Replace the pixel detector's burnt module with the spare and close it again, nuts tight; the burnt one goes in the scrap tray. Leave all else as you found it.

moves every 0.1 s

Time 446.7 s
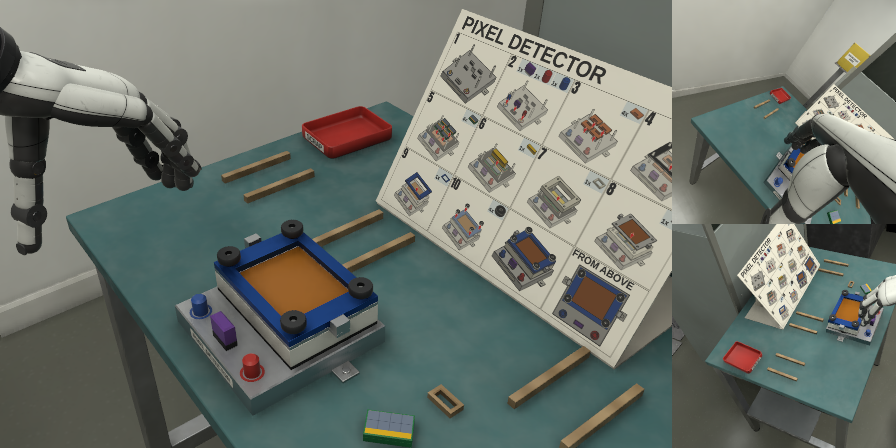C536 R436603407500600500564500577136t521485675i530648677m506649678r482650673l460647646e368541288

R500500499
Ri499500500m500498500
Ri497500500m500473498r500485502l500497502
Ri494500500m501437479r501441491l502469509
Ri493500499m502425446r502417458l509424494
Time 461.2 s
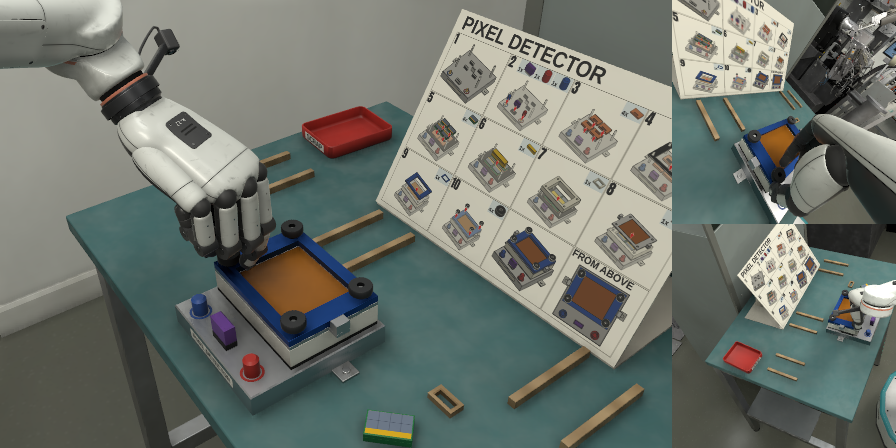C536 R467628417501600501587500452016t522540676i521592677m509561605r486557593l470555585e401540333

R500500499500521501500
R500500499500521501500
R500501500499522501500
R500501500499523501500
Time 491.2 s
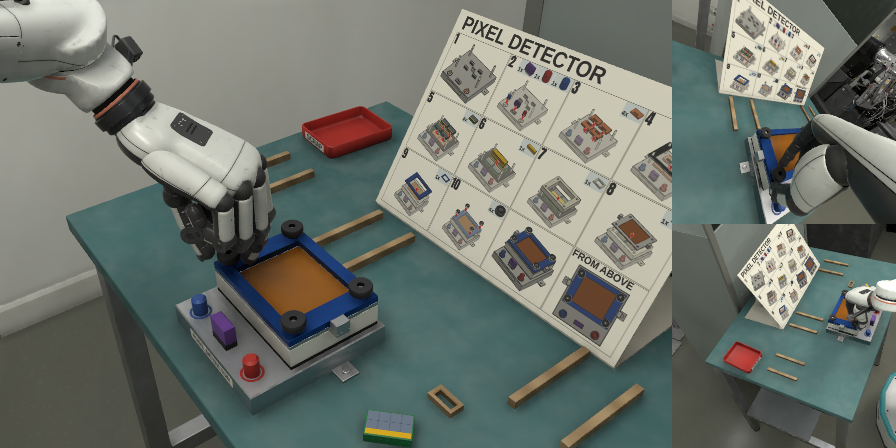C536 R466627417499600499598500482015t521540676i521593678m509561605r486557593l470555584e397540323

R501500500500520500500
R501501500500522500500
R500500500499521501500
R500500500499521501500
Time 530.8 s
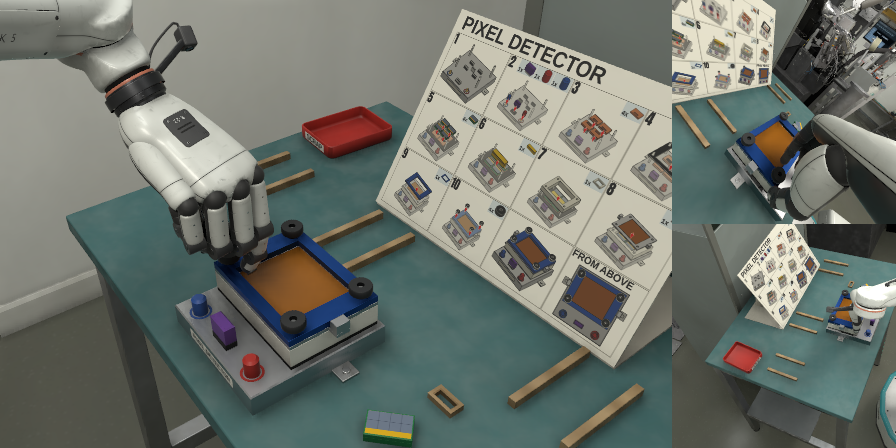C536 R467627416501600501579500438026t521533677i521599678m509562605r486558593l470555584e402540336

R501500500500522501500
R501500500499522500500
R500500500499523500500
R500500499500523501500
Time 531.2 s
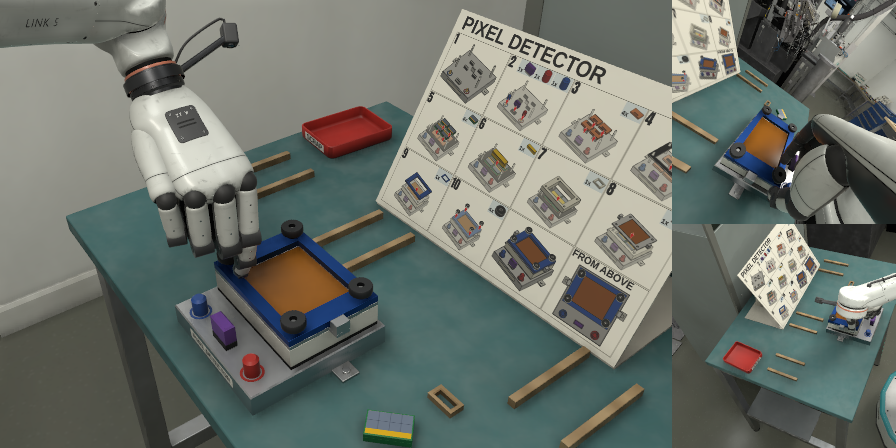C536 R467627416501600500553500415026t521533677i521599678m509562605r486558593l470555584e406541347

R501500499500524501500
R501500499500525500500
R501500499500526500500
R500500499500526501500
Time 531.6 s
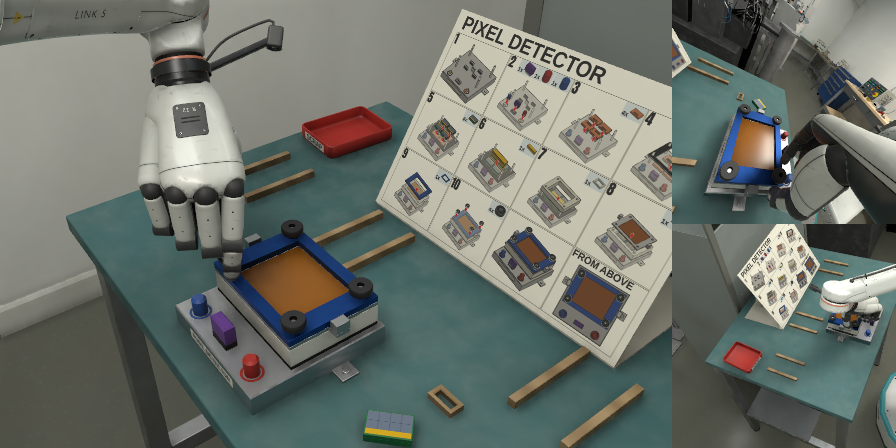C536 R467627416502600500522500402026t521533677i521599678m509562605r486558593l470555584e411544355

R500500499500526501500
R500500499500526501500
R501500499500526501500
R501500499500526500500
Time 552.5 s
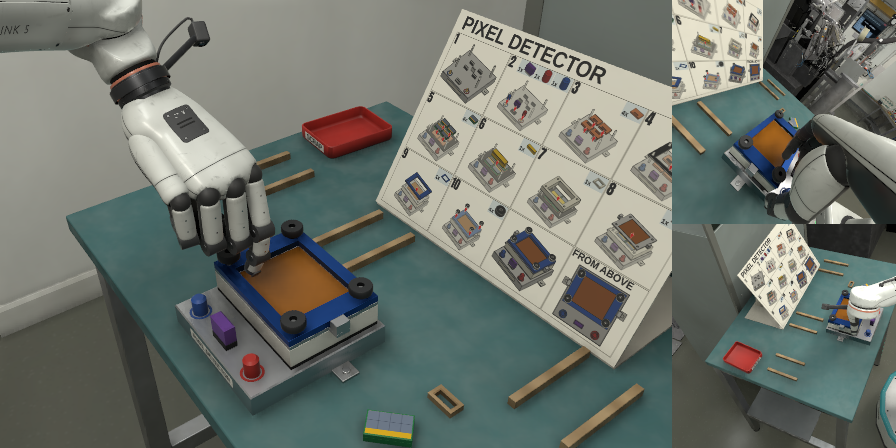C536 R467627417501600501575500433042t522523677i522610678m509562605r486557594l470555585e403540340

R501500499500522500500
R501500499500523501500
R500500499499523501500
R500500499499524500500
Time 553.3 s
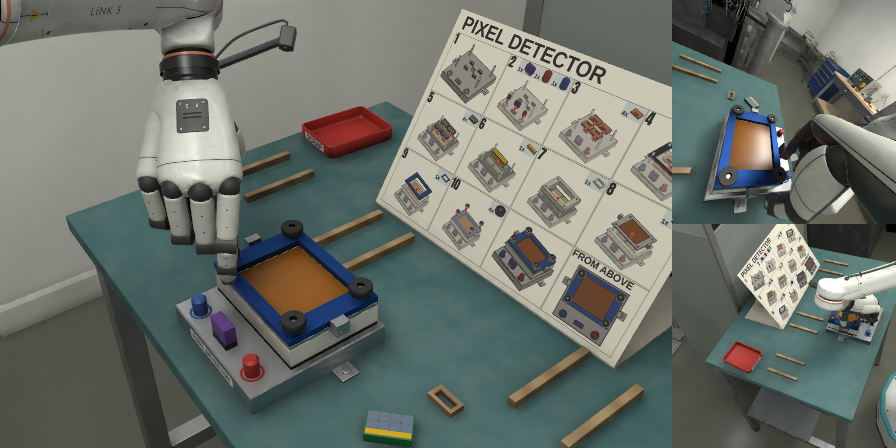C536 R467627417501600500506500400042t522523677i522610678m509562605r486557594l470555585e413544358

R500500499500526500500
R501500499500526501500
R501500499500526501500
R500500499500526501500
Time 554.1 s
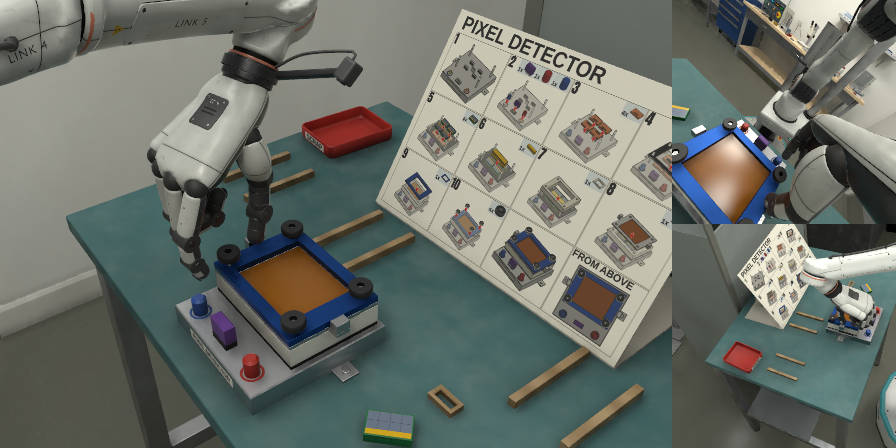C536 R467627416501600499435500424042t522523677i522610678m509562605r486557594l470556585e423549364

R500499499501523501500
R500499498501521501500
R500499498501521500500
R500499499501514500500
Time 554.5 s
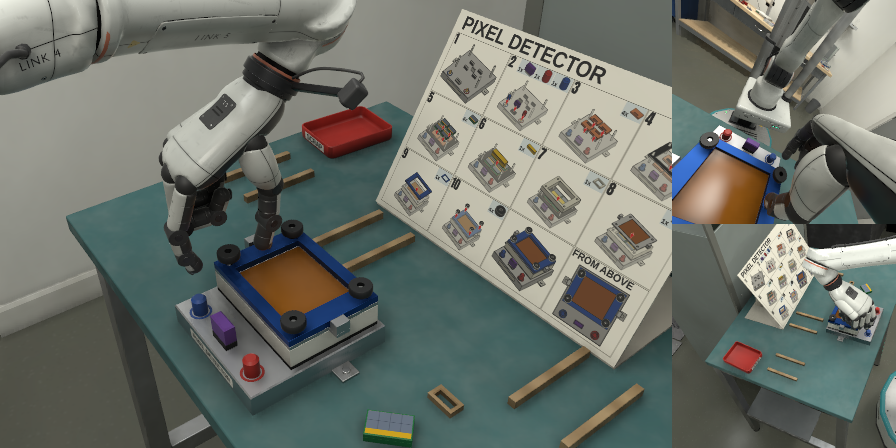C536 R467627416500600499412500453042t522523677i522610678m509562605r486557594l470556585e426549362

hold
R499499499
hold
hold
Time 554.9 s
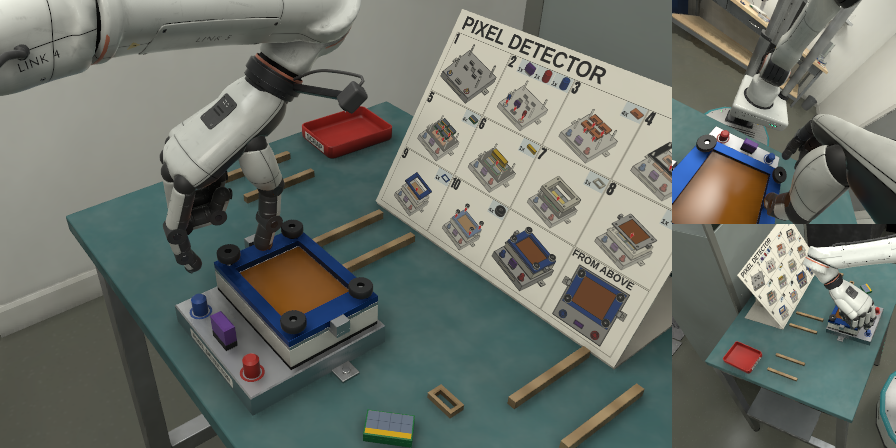C536 R466627416500600499411500454042t522523677i522610678m509562605r486557594l470556585e426549361

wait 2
Rt500507500i500496500
hold
Rt500506500i500496500
Rt500505500i500496500
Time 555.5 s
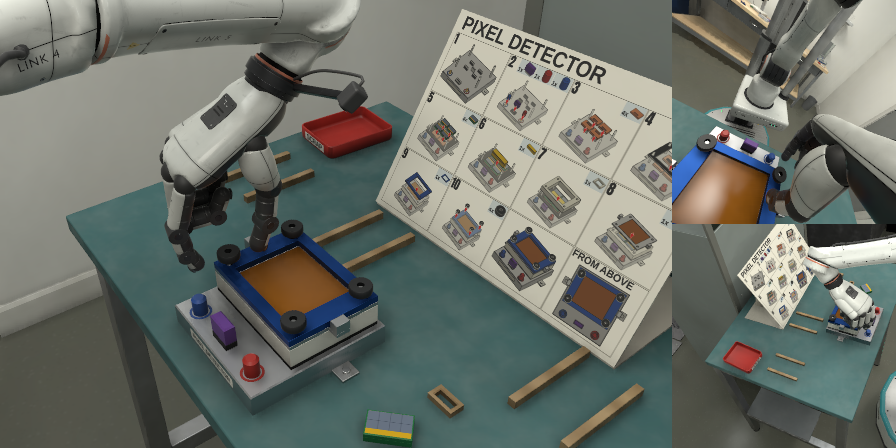C536 R466627416500600499411500454034t522529677i522607678m509562605r486557594l470556585e426549361

Rt500505500i500496500
Rt500505500i500496500
Rt500504500i500496500
Rt500504500i499496500
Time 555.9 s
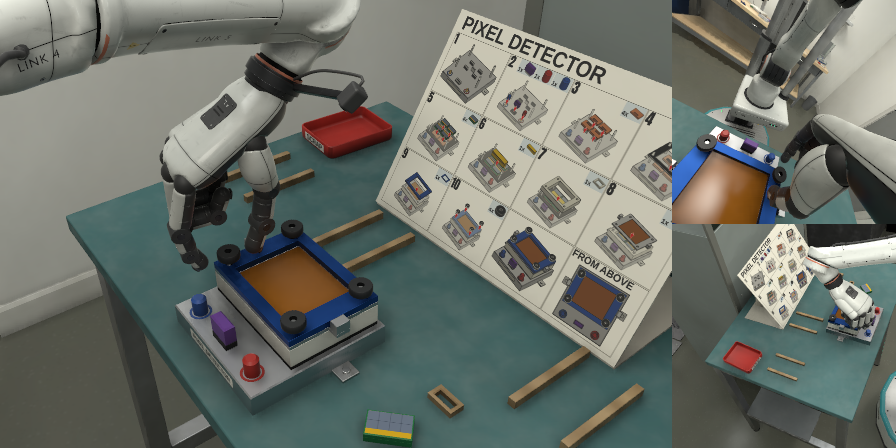C536 R466627416500600499411500454025t521535677i522602678m509562605r486557594l470556585e426549361

Rt500504500i499496500
Rt500505500i500496500
Rt500505500i500495500
Rt500505500i500495500
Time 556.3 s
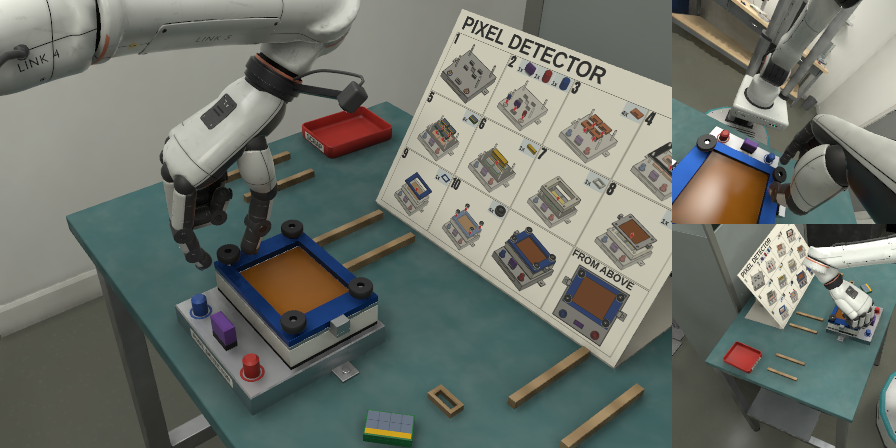C536 R466627416500600499411500454018t522540677i522598678m509562605r486557594l470556585e426549361

Rt500504500i500495500
Rt500505500i500495500
Rt499500500i500495500
Ri500495500
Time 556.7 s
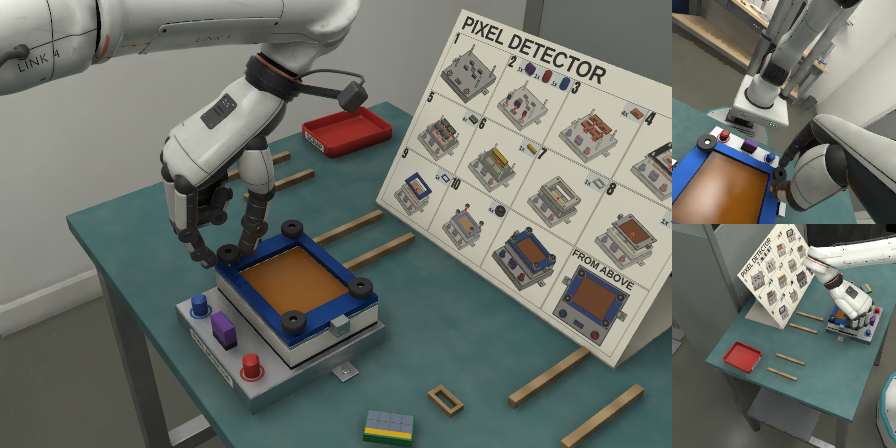C536 R467627416500600499411500454011t522544677i522591678m509562605r486557594l470556585e426549361

Ri500494500
Ri500494500
Rt500505499i500497499
Rt501509498i501494498m500500497r500501497l500500498
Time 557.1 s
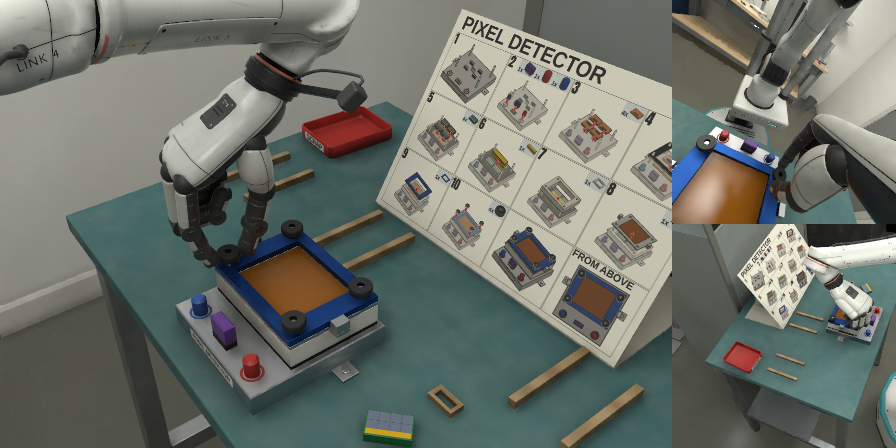C536 R466627416500600499411500454010t521544677i522587679m509562605r486557594l470556584e426548361

Rt501512497i501490497m500499495r500500496l501500496
Rm500500495r500500496
Rt501512497i502489497m500500495r500500496l501501496
Rm500500496r500500496l501501496
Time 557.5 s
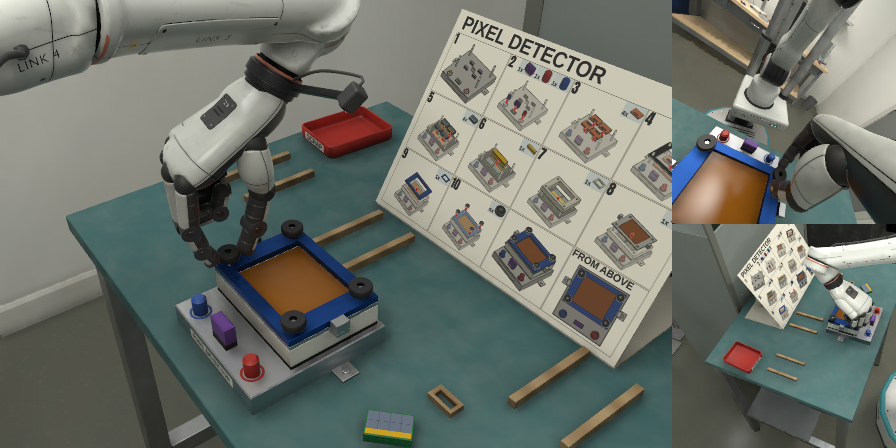C536 R466627416500600499411500454008t521545677i522587678m509562599r486557588l471556579e426549361

Rm500500496r500501496
Rm500500496r500501496l500501497
Rm500500496r500501496l500500497
Rm500500496r500501496l500501497
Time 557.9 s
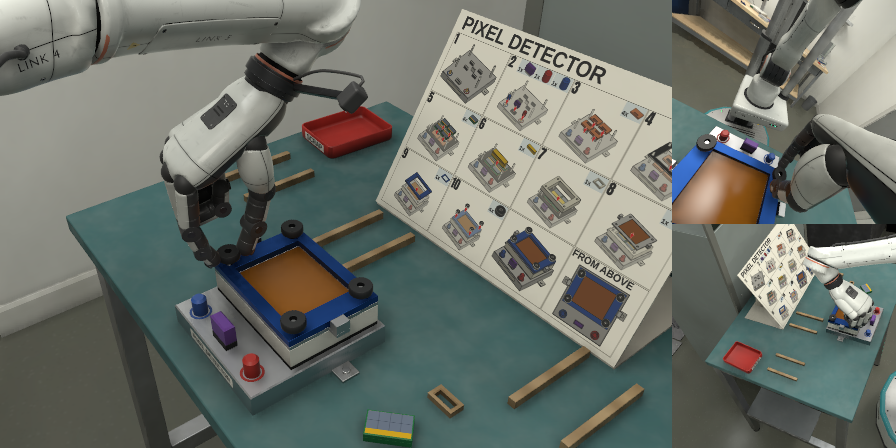C536 R466627416500600499411500454008t521545677i522587679m509562594r486558583l470557575e426549361

Rm500500496l500501497
Rm500501497r499502498
Rm500501497r499502498l499501499
hold
hold
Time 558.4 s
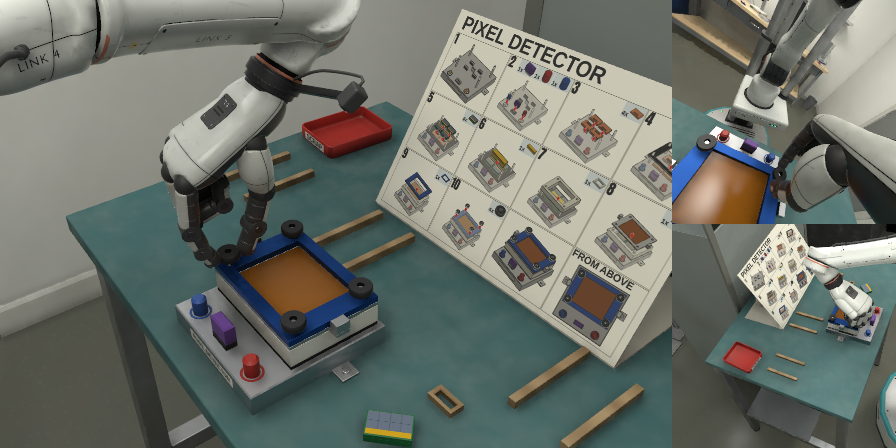C536 R466627416500600499411500454009t521545677i522587679m509563589r486560580l469559572e426549361

hold
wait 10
R499499499500496500500
R499499499500487500500
R499499499500479500500
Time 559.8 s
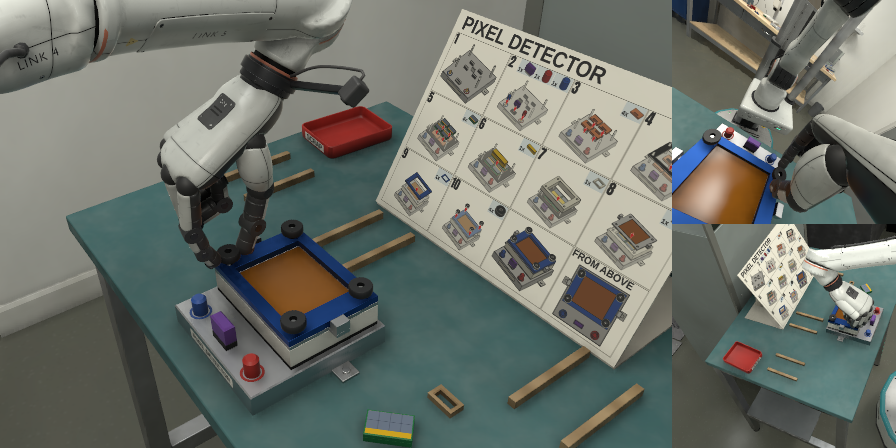C536 R466627416500600500416500446009t522545677i522587678m509563589r486560580l469559572e425549362

R500499499500476500500
R500499499500475499500
R500500499499472499500
R500499499499467499500
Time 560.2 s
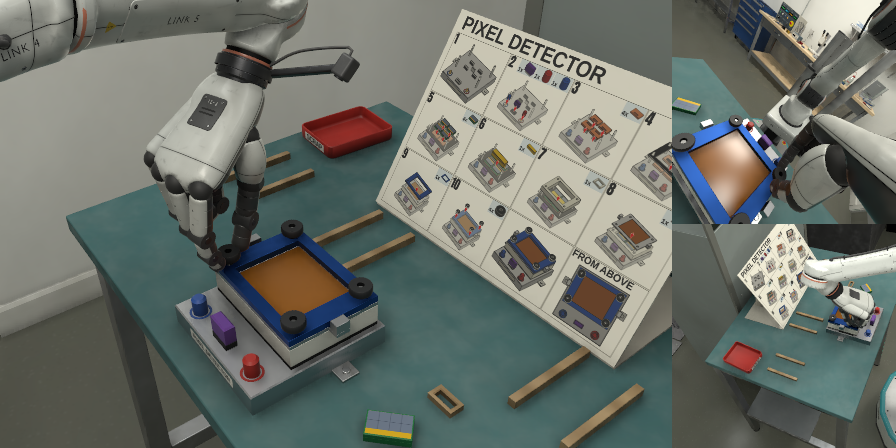C536 R467627416500600500449500414009t522545677i522587679m509563589r486560580l469559572e422548364

R500499499499463500500
R499499499499464500500
R499499499500468499500
R500499499500470499500
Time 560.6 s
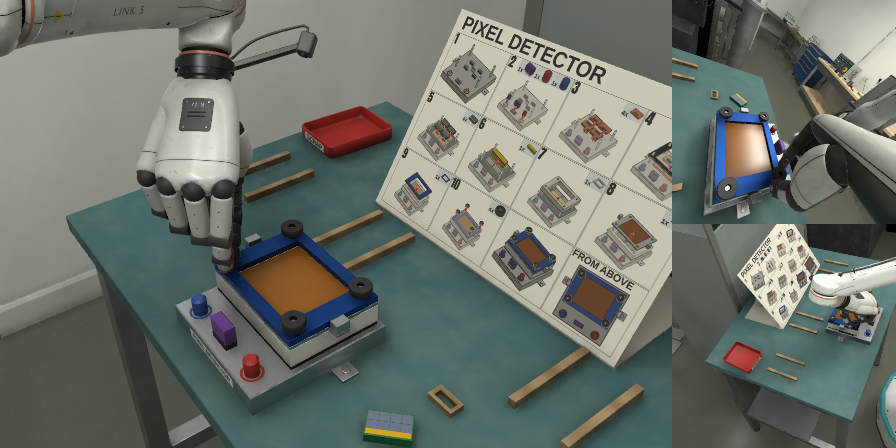C536 R467627417500600500499500400009t522545677i522587679m509563589r486560580l469559572e415546361

R500499499500471499500
R500499499500473499500
R499499499500475500500
R499498499500476500500
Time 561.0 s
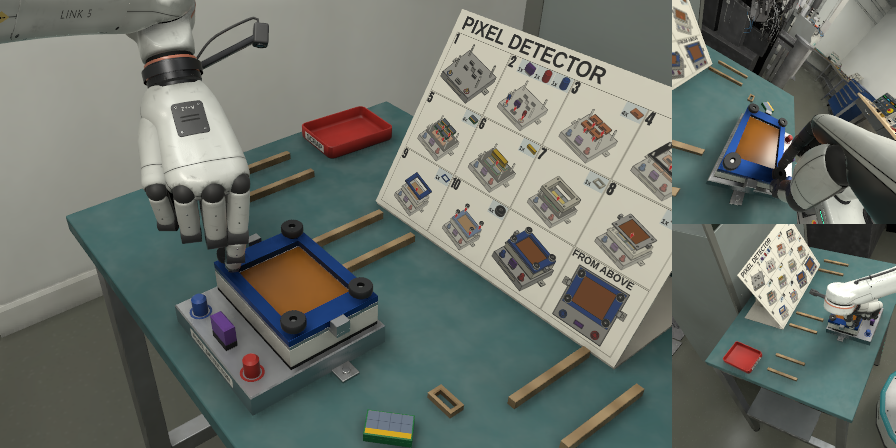C536 R467627417500600500539500408009t522545677i522587679m509563589r486560580l469559572e409543353

R500498499500476499500
R500499498501476499500
R499499499501477500500
R500498499500479500500
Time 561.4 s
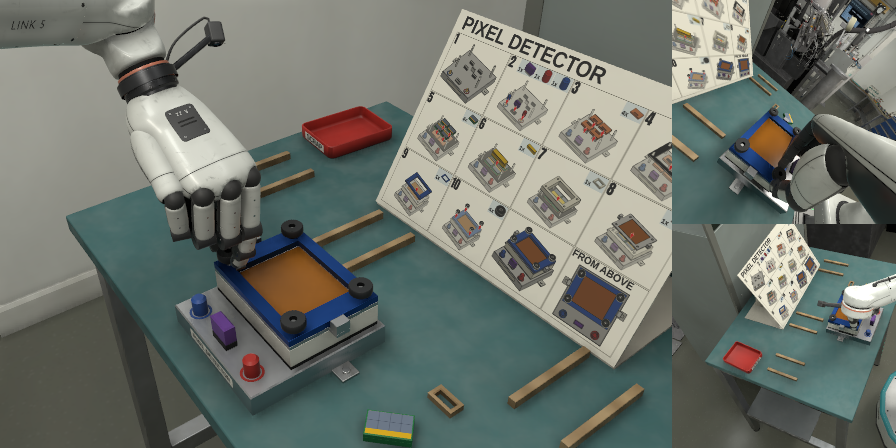C536 R467627417500600500567500425009t522545677i522587679m509563589r486560580l469559572e405541344

R500499499500479500500
R499499499501479500500
R499498498501478499500
R500499499501479499500t499511497m500501500r500501499
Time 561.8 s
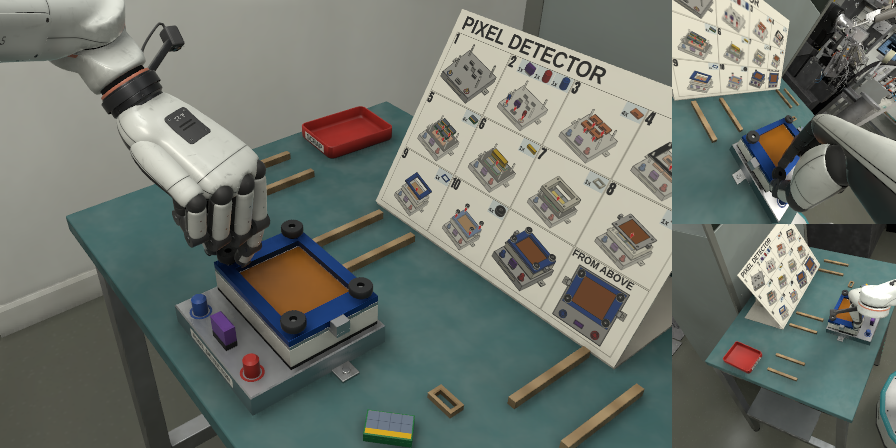C536 R467627417500600499589499455009t522545677i522587679m509563589r486560580l469559572e401540334

R500499499501480500500
R500499498501481500500
R500499498501481500500
R500499499501481500500
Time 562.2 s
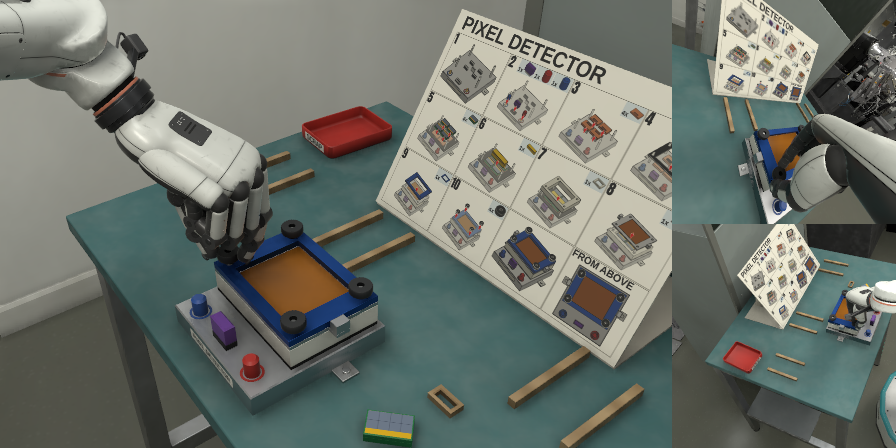C536 R467627417500600500599500484009t522545677i522587679m509564588r486561579l469559572e397540324

R500498499501480500500
R500498498501481500500
R500499498501481500500
R500499499501480500500
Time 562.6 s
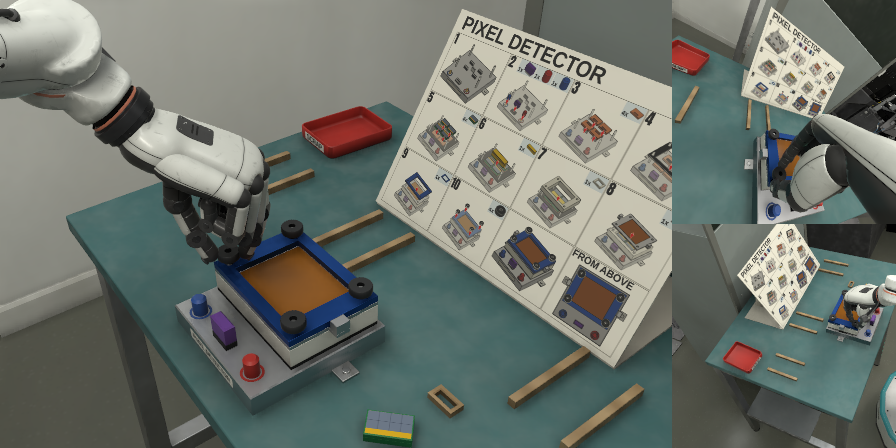C536 R466627417500600499599500515009t521545677i522588679m509564588r486561579l469559572e393542316

R500499499501480500500
R500499498501481500500
R500499499501481501500
R500499499501485501500
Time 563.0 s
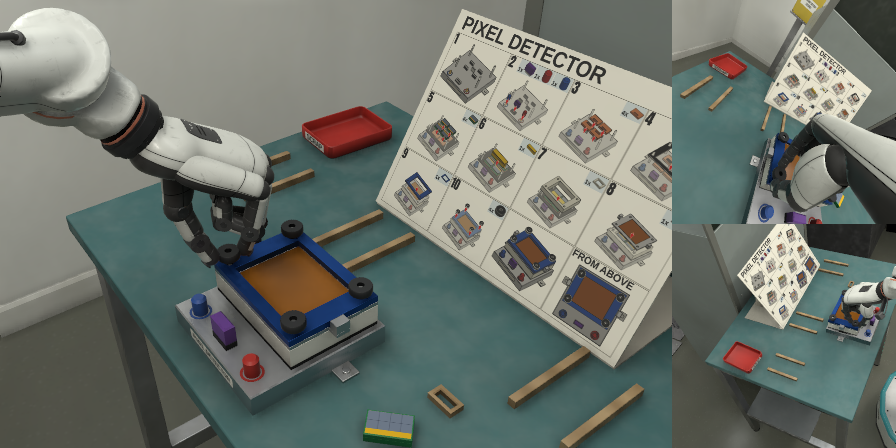C536 R466627417500600499590501543009t521546677i522588679m509564589r486561579l469559572e388543311

R500498499501493500500
hold
hold
R500499499500500500500
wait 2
R500498499
hold
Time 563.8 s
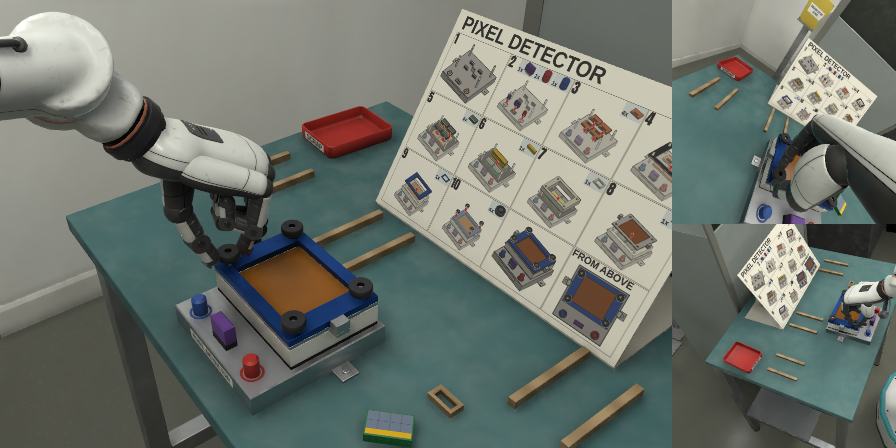C536 R466627417500600500589500546009t521546677i522588679m509564589r486561579l469559572e387544310

R500497500
hold
R500500499
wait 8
R500499500
hold
hold
hold
hold
hold
hold
hold
Rt501506498i501494498
Rt500501500i500499500
Rt500499500i500501500
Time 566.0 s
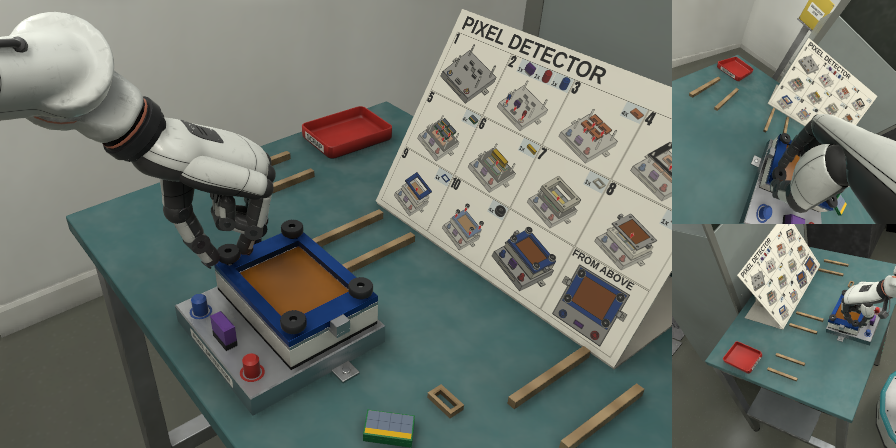C536 R466627417500600500589500546011t521544677i522589679m509564589r486561579l469559572e387544310

Rt500499500i500501500
Rt500498500i500502500
Rt500498500i500502500
Rt500493500i499507500m500500503r500499502l500499502
Rt500488500i499511499m500498510r500497509l501497508
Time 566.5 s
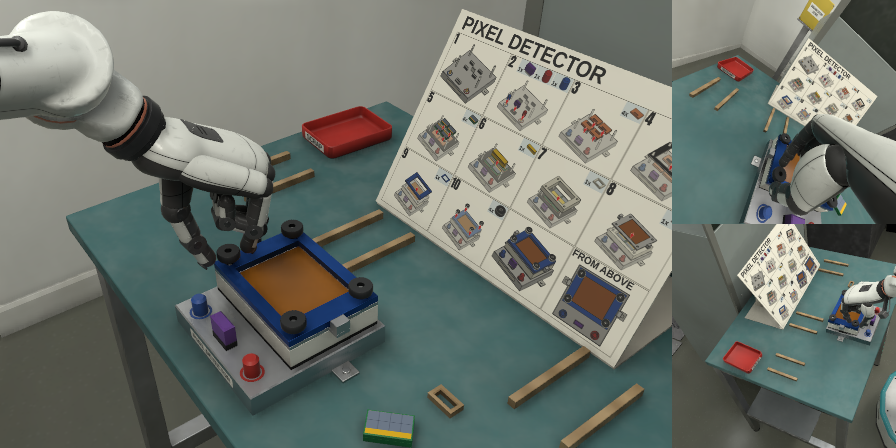C536 R466627417500600500589500546016t521541677i522593679m509564589r486561580l468559573e387544310

Rt500485500i499515499m500499506r500499507l501499506
Rt500486500i499513500m500499509r500499503l501499503
Ri500508500m499499508r500500503l501500502
Rm499499507l500500502
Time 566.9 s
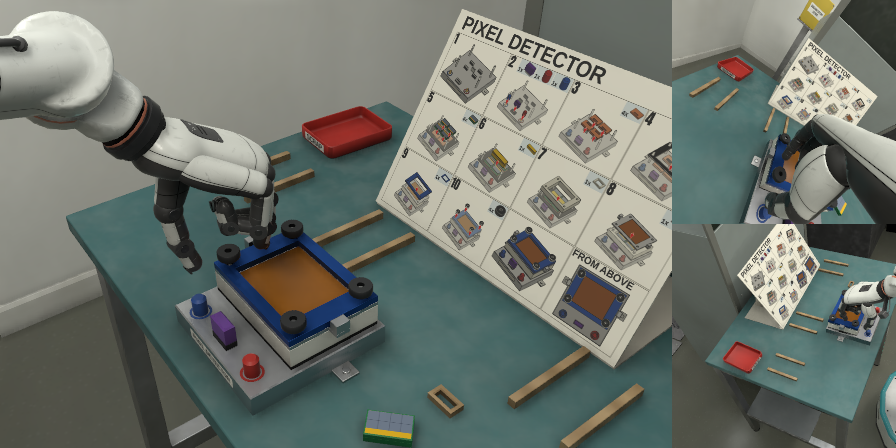C536 R466627417500600500589500546041t521523677i521610678m509562603r486558588l469556580e387544310

Rr500500503l500500504
Rm500500502r500500503
Rr500500503
Rr500499502l501499502
Rr500499502
